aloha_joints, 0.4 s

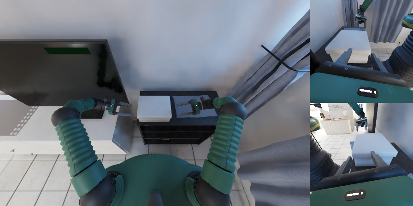R joints 26 65 0 74 57 92 24, 526 -186 908, -2 94 -34, 98 8 17, 69. L joints 37 67 16 73 44 86 30, 526 195 908, -2 -94 -33, -98 8 -17, 68. Torso joints 614. Base. Head 0 54. Camera 107 0 1591, 58 0 -82, 0 -100 0
[0.645, 1.173, 0.274, 1.275, 0.765, 1.498, 0.529, 0.62, 0.462, 1.141, -0.004, 1.296, 0.988, 1.602, 0.425, 0.62, 0.614, 0.000, 0.000, 0.000, -0.001, 0.950]

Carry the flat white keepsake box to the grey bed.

[0.636, 1.427, 0.276, 1.058, 0.811, 1.609, 0.660, 0.62, 0.493, 1.390, 0.033, 1.094, 1.040, 1.692, 0.570, 0.62, 0.614, 0.000, 0.000, 0.000, 0.000, 0.950]
